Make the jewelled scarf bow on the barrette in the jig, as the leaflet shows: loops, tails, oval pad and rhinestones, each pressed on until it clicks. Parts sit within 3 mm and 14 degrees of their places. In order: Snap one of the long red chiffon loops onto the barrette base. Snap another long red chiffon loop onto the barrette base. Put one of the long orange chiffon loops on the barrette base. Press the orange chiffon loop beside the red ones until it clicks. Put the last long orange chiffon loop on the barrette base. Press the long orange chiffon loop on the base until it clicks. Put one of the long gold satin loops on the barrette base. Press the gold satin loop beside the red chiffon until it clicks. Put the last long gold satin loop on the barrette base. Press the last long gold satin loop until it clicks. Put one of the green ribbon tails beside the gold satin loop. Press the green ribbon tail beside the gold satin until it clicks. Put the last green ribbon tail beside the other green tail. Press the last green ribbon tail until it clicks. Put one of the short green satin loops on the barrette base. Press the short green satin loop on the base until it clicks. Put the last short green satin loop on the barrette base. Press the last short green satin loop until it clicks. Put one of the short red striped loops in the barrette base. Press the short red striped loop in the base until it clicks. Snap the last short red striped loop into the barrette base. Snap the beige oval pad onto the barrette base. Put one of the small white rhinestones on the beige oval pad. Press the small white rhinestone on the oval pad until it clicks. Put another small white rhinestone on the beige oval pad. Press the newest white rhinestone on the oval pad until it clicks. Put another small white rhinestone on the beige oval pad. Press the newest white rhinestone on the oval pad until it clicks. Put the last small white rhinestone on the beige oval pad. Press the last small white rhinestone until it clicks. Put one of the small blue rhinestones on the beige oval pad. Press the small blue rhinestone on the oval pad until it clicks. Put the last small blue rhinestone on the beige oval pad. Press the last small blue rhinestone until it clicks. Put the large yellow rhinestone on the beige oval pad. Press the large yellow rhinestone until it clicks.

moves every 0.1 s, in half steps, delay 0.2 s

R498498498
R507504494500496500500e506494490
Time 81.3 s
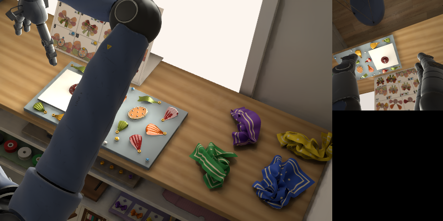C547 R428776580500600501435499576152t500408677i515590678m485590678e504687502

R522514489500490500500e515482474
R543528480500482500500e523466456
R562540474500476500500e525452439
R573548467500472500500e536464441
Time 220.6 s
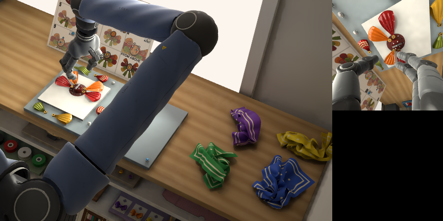C547 R458826606487598514420498439044t500466676i515533678m485533678e541707519

R510496469501464496500t500499500m500501500
R508496470501464496500i500501500e508486482
R510498469501464496500
R509498467499464496500
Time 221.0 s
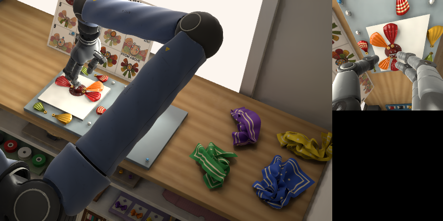C547 R460826600486598512440501420045t500466676i515533678m485533678e543704515

R507498468499464496500
R508498470501464496500e505486485
R510498469501464496500
R510498469499464496500
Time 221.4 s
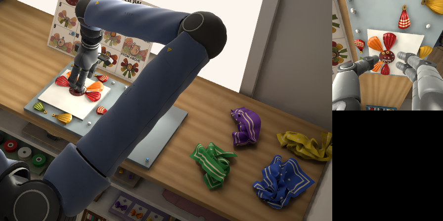C547 R462826593486599508464503407045t500465676i515533678m485533678e544701511

R510498469499464496500
R510498471501464496500
R510496471501464496500e500484484
R508496470501464496500
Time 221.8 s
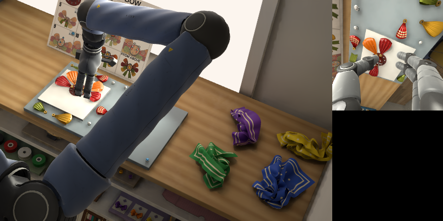C547 R465826586487599506490504401045t500465676i515533678m485533678e545698507

R508496470501464496500
R510498469499464496500
R510500469499464496500
R510498471501464496500e497484486
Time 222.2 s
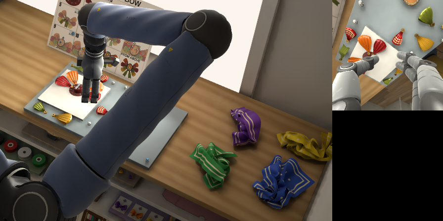C547 R468826580489599503517505402045t500465676i515533678m485533678e546695504

R508496472501464496500
R508496470501464494500
R508498470501464494500
R508498470501464496500
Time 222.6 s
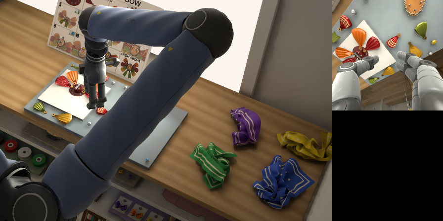C547 R470826574492600501544505410045t500465676i515533678m485533678e545691500

R507500468499464496500
R509500467499464496500e501486485
R511502465501464496500
R511504465501466496500
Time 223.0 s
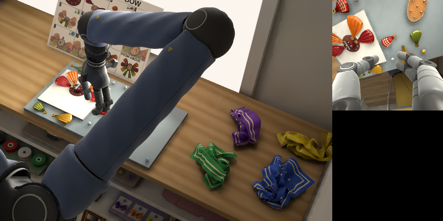C547 R473826567495600500567504426045t500465676i515533678m485533678e545688497

R510510463501464496500
R512516462501464496500
R511520459499466496500e504498491
R508520463499470496500
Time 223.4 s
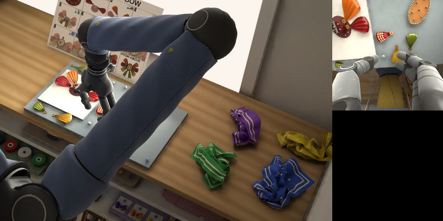C547 R476829559497600500584502446045t500465676i515533678m485533678e546686493

R506518470501474496500
R505512478502482498500
R503506487500490498500
hold
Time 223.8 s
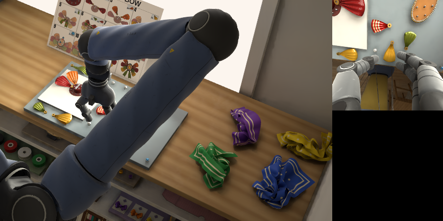C547 R478833553500600500593500463045t500465676i515533678m485533678e547686492

hold
R498498498500500500500
R498498498
hold
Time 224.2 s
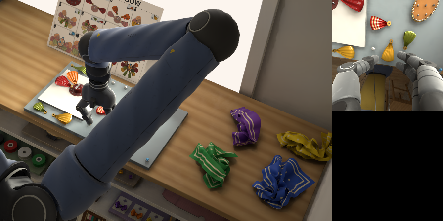C547 R478834552500600500594500465045t500465676i515533678m485533678e547686492

hold
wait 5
R498500498
R500506498500502500500
R500512498500504500500
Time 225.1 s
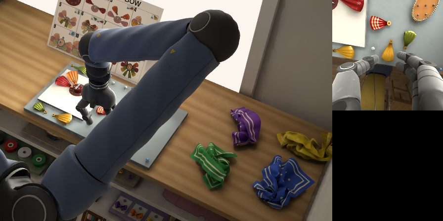C547 R478834552500600500594500465045t500465676i515533678m485533678e547686492

R498516498
R498518498500502498500
R498518498e515530513
R498516498e525540511
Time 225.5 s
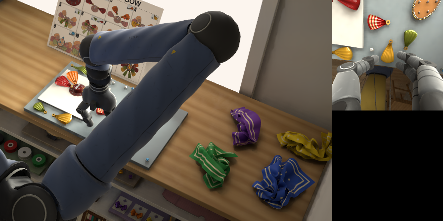C547 R478837552500600500593500463045t500465676i515533678m485533678e548689495

R500512498e526538508
R498506500
R496504501
hold
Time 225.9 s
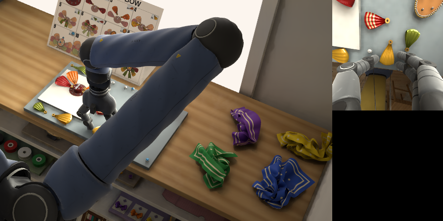C547 R479840552500600500593499463045t500465676i515533678m485533678e551695497

hold
R498500498
Rt500499501
Rm500499501
hold
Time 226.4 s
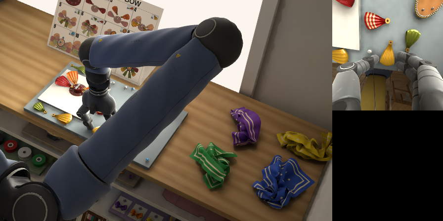C547 R478841552501600500593499463046t500465676i515534678m485534678e551695497

hold
hold
hold
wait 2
Rt500503500i500497500m500496500
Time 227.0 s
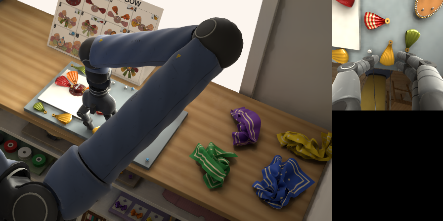C547 R479840552501600499593499463046t500465677i515533678m485533678e551695497

Rt500505500i500495500m500494500
hold
Rt500506499i500495500
Rt500505500i500495500m500493499
R496502499t500505500
Rt500501500i500501500
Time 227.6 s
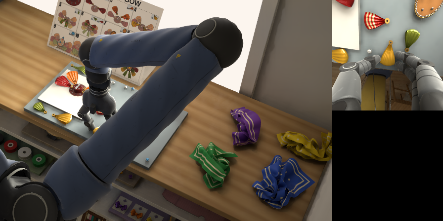C547 R479840552501600499593499463036t500471676i515528678m485532679e551695497

Rt500501500i500499500m500499500
Rt500505499i500496499m500496499
Rt500509497i500492498m500493498
Rt500510497i500492498m500492498
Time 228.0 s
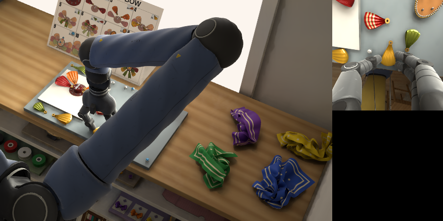C547 R479840552501600499593499463034t500473677i515527678m485531678e551695497

Ri500492498m500491498
hold
hold
R496498499
R496496499
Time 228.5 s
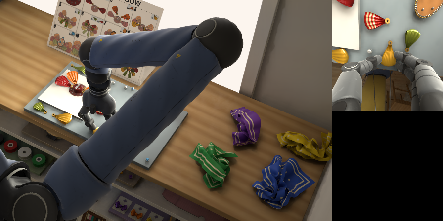C547 R479840552501600499593499463031t500474676i515525678m485530678e551695497

R496492499t500508498i500494499m500493499
R498486500t500506498i500495499m500494499
R498482500
R498480498
R498480498
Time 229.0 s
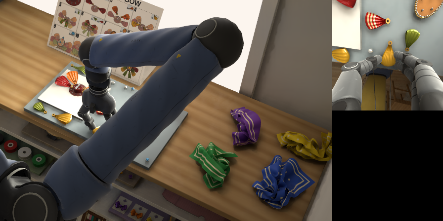C547 R478839552501600500593499463032t500474676i515525678m485531679e551694496

R498480498
R496486501
R498492500
R498496498
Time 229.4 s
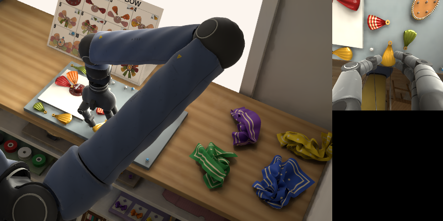C547 R478835552501600500593499463032t500474676i515525678m485531679e551692494

R498496498
hold
hold
hold
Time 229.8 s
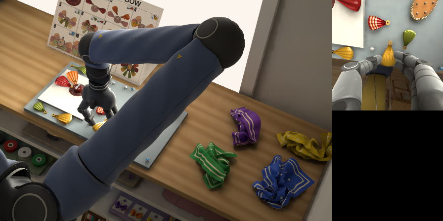C547 R478834552501600500593499463032t500474676i515525678m485531679e551692493

R489492505500504502500
R478482513501512504500
R464470522501520504500e487492507
R452464531501526506500
R446470541502528508500
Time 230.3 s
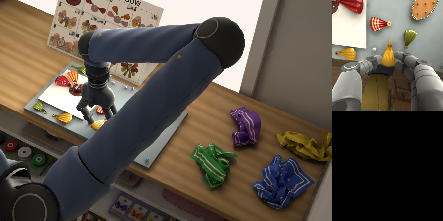C547 R476832554499600500590501457032t500474676i515525678m485531679e550691494

R447482547502530508500t500508498i500494498m500492498e484508530
R448494553502530508500t500509498
R449498554502530508500i500493498m500491498
R450500552504532507500t500509497
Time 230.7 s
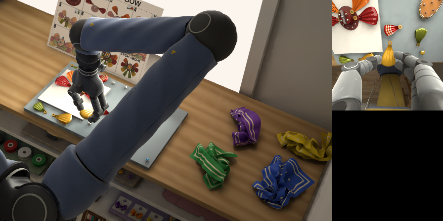C547 R465827563494600502579506439031t500474676i515525678m485530678e545691501

R450500552504532507500t500509497m500490497e485522536
R450500552504530507500t500510497i500499500m500488497
R450500552504530509500
R451500554504532509500
